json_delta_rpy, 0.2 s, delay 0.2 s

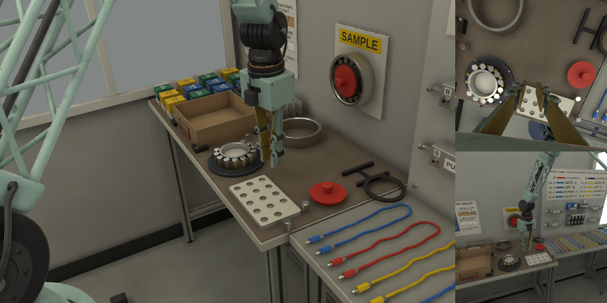R 632 417 79, 1 2 -100, 18 -98 -2, 30. Camera 197 -421 646, 30 81 -50, 91 -40 -11

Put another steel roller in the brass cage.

{"arm": {"position": {"x": 0.2, "y": -48.6, "z": -1.1}, "rotation": {"roll": -0.1, "pitch": -0.1, "yaw": -0.1}, "grip": 0.19}}
